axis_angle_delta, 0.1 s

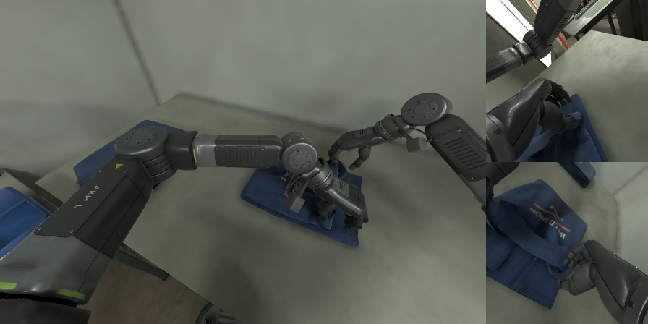R 538 -286 63, -4 -11 -99, 35 93 -11, 29, tips 15 25 124, 21 69 125, 4 69 125, -12 70 121, -28 72 109. L 343 -206 64, -7 -19 -98, 34 92 -20, 30, tips 15 -24 125, 21 -69 125, 4 -70 125, -13 -70 122, -27 -72 109. Base. Head 5 38. Camera 161 5 463, 67 7 -74, 9 -100 -2

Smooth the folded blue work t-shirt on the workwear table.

right position: 0.2 0.5 0.9; rotation: -0.93 0.37 0.01 5.2; gripper: 3.6; thumb: 0.0 -0.5 0.0; index: 0.0 0.5 0.0; middle: 0.0 0.5 0.0; ring: 0.0 0.5 0.0; little: 0.0 0.5 0.0
left position: 0.2 0.6 0.9; rotation: -0.93 0.37 -0.01 5.0; gripper: 3.6; thumb: 0.0 0.4 0.0; index: 0.0 -0.4 0.0; middle: 0.0 -0.4 0.0; ring: 0.0 -0.4 0.0; little: 0.0 -0.4 0.0
base: 0.0 0.0 0.0
